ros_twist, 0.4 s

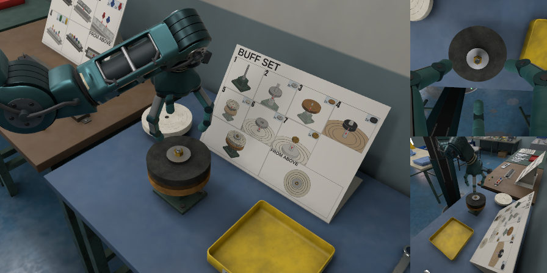R 539 74 235, 0 0 -100, 2 -100 0, 89, tips 0 -53 152, 46 26 153, -46 26 153. Base. Camera 384 -525 726, 26 71 -65, 94 -33 2

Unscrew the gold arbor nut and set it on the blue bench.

twist: {linear: {x: 0.003, y: 0.002, z: -0.078}, angular: {x: 0.00, y: 0.01, z: -0.61}}
gripper: {position: 0.051}
thumb: {thumb_x: 0.000, thumb_y: 0.037, thumb_z: -0.036}
index: {index_x: -0.034, index_y: -0.020, index_z: -0.041}
middle: {middle_x: 0.034, middle_y: -0.020, middle_z: -0.041}
cmd_vel: {linear: {x: 0.000, y: 0.000}, angular: {z: 0.002}}
